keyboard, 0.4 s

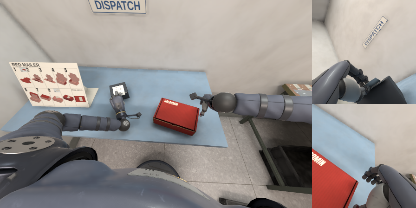R 258 494 314, -1 100 -2, 33 2 94, 66, tips 15 7 124, 21 87 126, 4 87 125, -12 88 122, -28 90 109. L -252 552 460, -32 39 86, 14 92 -37, 0, tips 15 -41 124, 23 -52 125, 6 -53 125, -10 -41 57, -21 -41 53. Base. Camera 1438, 0 82 57, 100 0 0

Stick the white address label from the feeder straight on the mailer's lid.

L> d2 r8 s5 i2 j1 index 1 0 1 ring -1 -2 -2 little 0 0 -1
